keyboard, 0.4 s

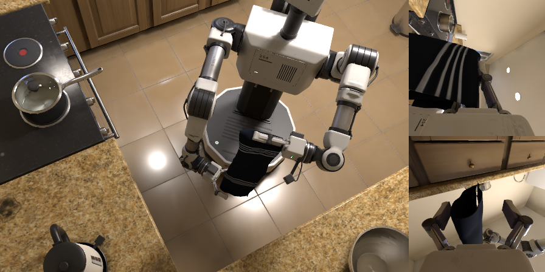R 237 1481 460, 83 -4 -56, 56 0 83, 96. L 237 1025 473, -96 0 29, -5 -99 -16, 2. Camera 2317, 7 91 42, 100 -8 0

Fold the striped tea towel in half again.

R> d19 r1 s17 e7 l1 x24 L> d1 f1 x1
